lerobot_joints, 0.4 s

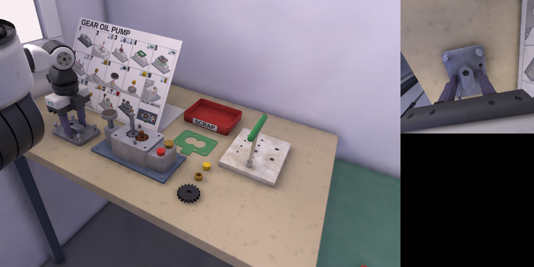R joints -100 83 97 115 99 87 -106, 570 291 25, 0 0 -100, 100 1 0, 44. Torso joints 664. Base. Camera 124 -335 517, 74 34 -58, 46 -88 7
{"j1.pos": -99.6, "j2.pos": 82.9, "j3.pos": 97.0, "j4.pos": 114.9, "j5.pos": 99.3, "j6.pos": 86.6, "j7.pos": -106.4, "grip.pos": 40, "t1.pos": 663.7, "forward.pos": 0.0, "left.pos": 0.0, "turn_left.pos": 0.0}

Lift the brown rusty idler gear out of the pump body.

{"j1.pos": -99.6, "j2.pos": 84.9, "j3.pos": 94.5, "j4.pos": 115.8, "j5.pos": 96.8, "j6.pos": 88.2, "j7.pos": -106.4, "grip.pos": 40, "t1.pos": 663.8, "forward.pos": 0.0, "left.pos": 0.0, "turn_left.pos": 0.0}
